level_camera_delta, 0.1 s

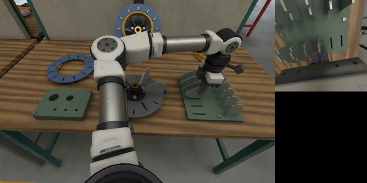R 276 430 403, 0 100 0, -3 0 -100, 5. Base. Camera 501, 0 73 68, 100 0 0

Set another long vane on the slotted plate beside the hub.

R500469499500500500495 B500500500
